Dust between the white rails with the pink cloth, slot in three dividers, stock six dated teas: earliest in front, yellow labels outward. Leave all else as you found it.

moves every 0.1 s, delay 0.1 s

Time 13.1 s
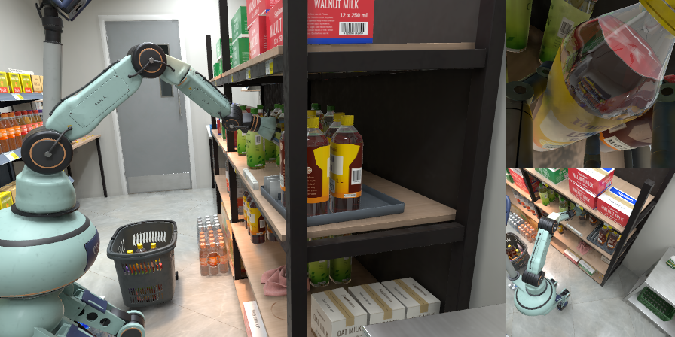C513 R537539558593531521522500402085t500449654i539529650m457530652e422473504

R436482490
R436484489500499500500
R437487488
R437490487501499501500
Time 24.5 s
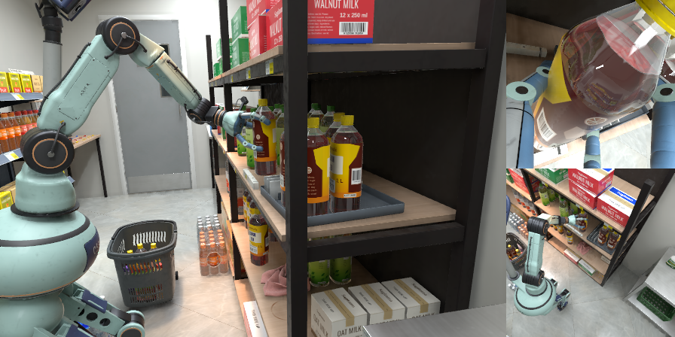C513 R507532520590530469467500405091t500448654i542530651m453532652e406456498

R445500488500497500500
R454505490500498501500
R468506494500498501500
R482504497
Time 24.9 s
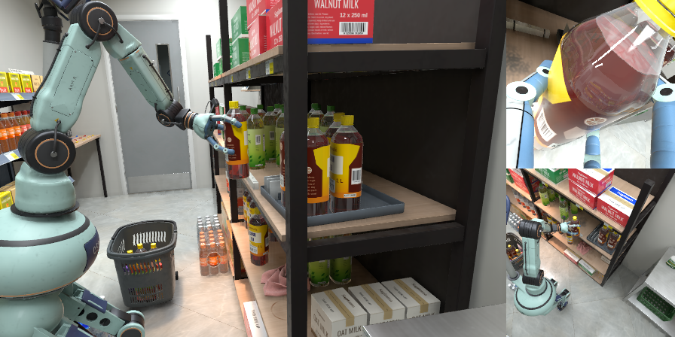C513 R485534516592531474473499404091t500448654i541530651m453532652e393448490

R493501499
R498500500
hold
hold
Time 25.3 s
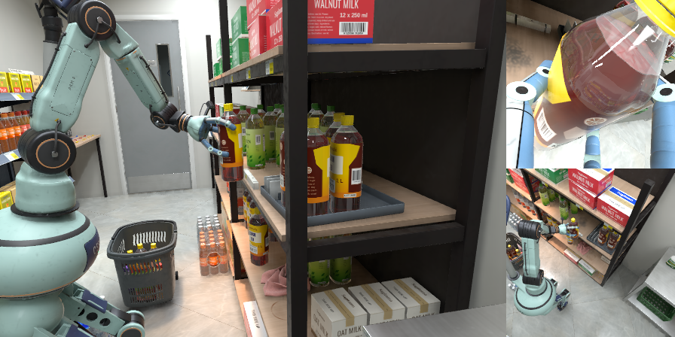C513 R482535516592531475473499404091t500448654i541530651m453532652e392447490

R495502499501500500500
R491508499501499500500
R488522499501498500500
R488536499500497500500
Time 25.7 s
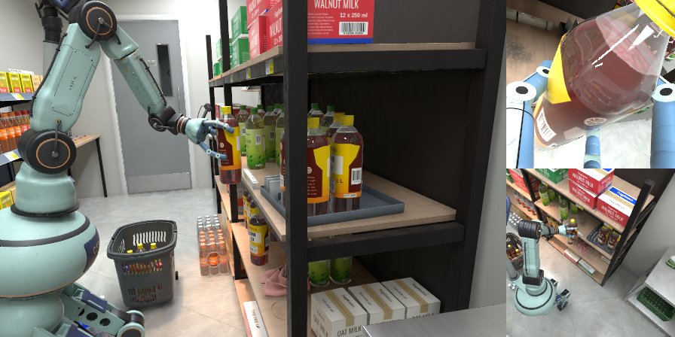C513 R480539515592531476474500403091t500448654i541530651m453532652e392447491

R493550499500496500500
R499558499500496500500
R502561497500495500500
R502561495501493500500
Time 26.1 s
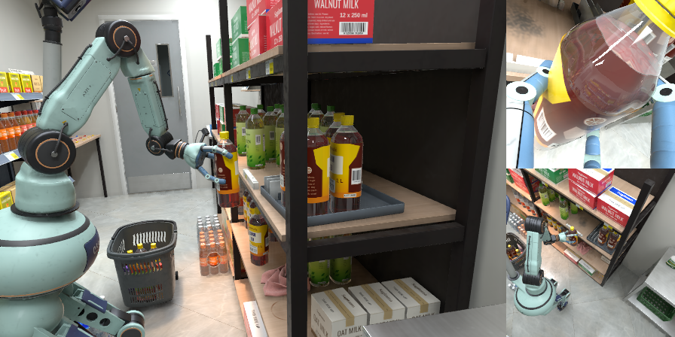C513 R478562515593531481480500402090t500448654i541530651m453532652e404458503

R502560491501490501500
R502558487500487501500
R503553484500484500500
R503547482501482500500
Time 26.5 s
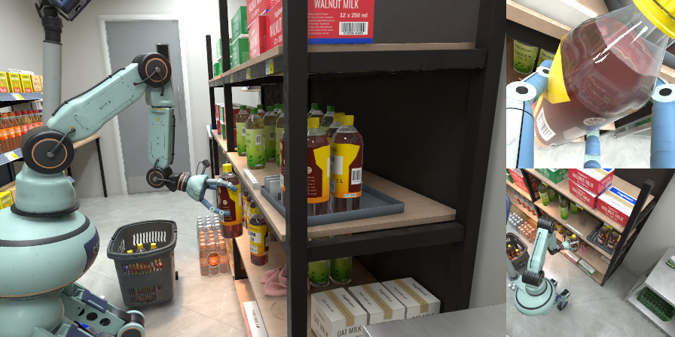C513 R480588512595531496496499400090t500449654i540530651m453532652e423480511

R503541480501481501500
R504535480501481501500
R506531481501481500500
R507529481500481500500
